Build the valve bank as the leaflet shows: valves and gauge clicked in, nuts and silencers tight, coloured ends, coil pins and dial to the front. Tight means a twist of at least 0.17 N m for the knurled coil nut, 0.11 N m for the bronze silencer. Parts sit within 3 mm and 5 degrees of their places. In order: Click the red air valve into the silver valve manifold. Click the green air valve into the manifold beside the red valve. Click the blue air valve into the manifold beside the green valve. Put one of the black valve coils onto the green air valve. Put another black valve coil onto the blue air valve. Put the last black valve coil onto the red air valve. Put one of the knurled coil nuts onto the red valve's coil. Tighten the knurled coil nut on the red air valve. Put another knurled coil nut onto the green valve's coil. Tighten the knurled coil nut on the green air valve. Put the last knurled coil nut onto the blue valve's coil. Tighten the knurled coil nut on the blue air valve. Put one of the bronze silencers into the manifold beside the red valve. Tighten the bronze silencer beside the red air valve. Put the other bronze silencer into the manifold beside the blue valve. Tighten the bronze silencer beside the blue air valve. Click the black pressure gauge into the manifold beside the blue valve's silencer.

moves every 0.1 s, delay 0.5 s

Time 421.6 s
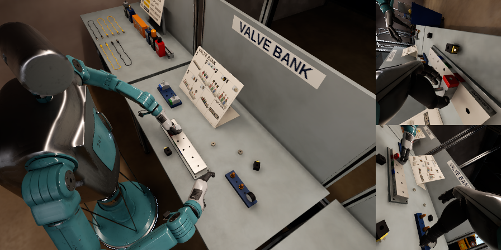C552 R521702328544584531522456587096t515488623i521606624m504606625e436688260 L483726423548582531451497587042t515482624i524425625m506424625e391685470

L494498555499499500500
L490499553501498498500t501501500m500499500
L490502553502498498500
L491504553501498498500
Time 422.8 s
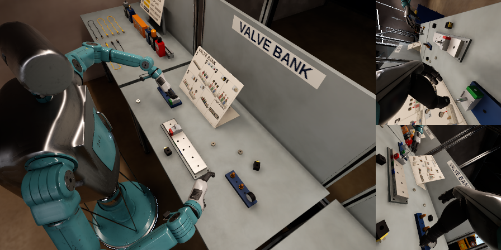C552 R521702328544584531522456587096t515488623i521606624m504606625e436688260 L477717480548583527451500587044t515483624i524424625m506423625e376656489

L500501500
hold
hold
L501503500
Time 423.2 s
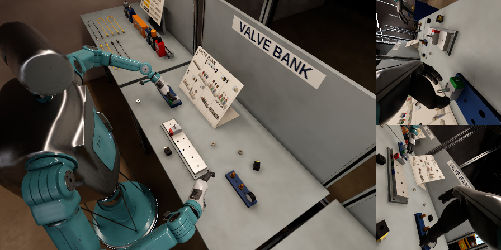C552 R521702328543584531522456587096t515488623i521606624m504606625e436688260 L476726483550582529449500586044t515483624i524424625m506423625e375661488

L502507500
L504512501
L505516502
L505516502
L505513503t500497500i500503500m500502500
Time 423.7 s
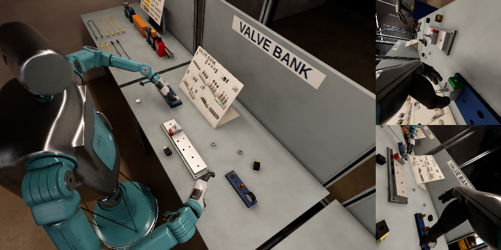C552 R521702328544584531522456587096t515488623i521606624m504606625e436688260 L476727483549582529449500586044t515483624i524424625m506423625e376661487

L503509502t500495500i500505500m500504500
L502505501m500504500
Lt500496500i500505500m500504500
L500501500t500497500i500505500m500504500
